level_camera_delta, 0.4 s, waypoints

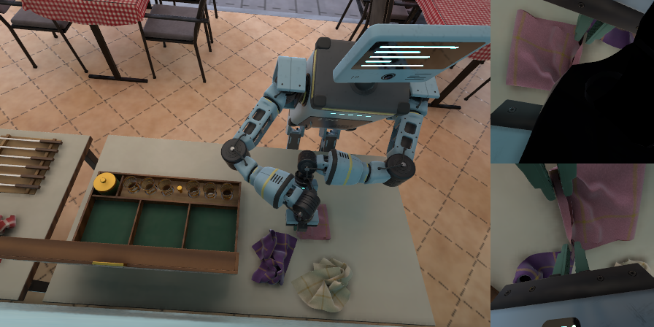R 267 980 287, 10 99 -7, 99 -11 -5, 11. L 276 979 381, 1 90 -44, -100 3 5, 11. Base. Camera 1022, 5 86 50, 100 -6 0

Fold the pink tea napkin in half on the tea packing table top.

R539433505500500512500 L538437522501500503500 B500500500
